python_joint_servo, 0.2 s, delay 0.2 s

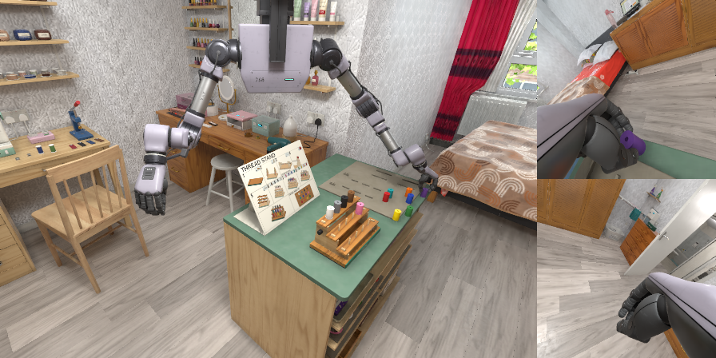R joints 11 25 104 18 -78 14, 530 -409 1007, 0 0 -100, 99 -14 0, 3, tips 15 37 125, 21 56 125, 5 55 125, -12 57 122, -30 57 109. L joints -22 46 52 11 -32 93, 163 774 781, 0 0 -100, -9 -100 0, 24, tips 15 -27 124, 22 -66 126, 5 -66 125, -11 -40 66, -27 -38 59. Torso joints 733. Base. Camera 1251 -177 1510, -86 11 -49, 12 99 2
right.servo_j([0.188, 0.437, 1.820, 0.319, -1.359, 0.237])
right.gripper.move(0.003)
right.move_thumb(0.015, 0.037, 0.125)
right.move_index(0.021, 0.056, 0.125)
right.move_middle(0.005, 0.055, 0.125)
right.move_ring(-0.012, 0.057, 0.122)
right.move_little(-0.030, 0.057, 0.109)
left.servo_j([-0.384, 0.797, 0.910, 0.185, -0.560, 1.626])
left.gripper.move(0.024)
left.move_thumb(0.015, -0.027, 0.124)
left.move_index(0.022, -0.066, 0.126)
left.move_middle(0.005, -0.066, 0.125)
left.move_ring(-0.011, -0.040, 0.066)
left.move_little(-0.027, -0.038, 0.059)
torso.move(0.733)
base.move(0.000, 0.000, 0.000)

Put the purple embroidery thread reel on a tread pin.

right.gripper.move(0.004)
right.move_thumb(0.014, 0.038, 0.124)
right.move_middle(0.005, 0.056, 0.125)
left.servo_j([-0.411, 0.813, 0.945, 0.194, -0.574, 1.643])
left.gripper.move(0.006)
left.move_thumb(0.016, -0.038, 0.121)
left.move_index(0.022, -0.060, 0.124)
left.move_middle(0.005, -0.062, 0.124)
left.move_ring(-0.011, -0.040, 0.062)
left.move_little(-0.027, -0.038, 0.056)
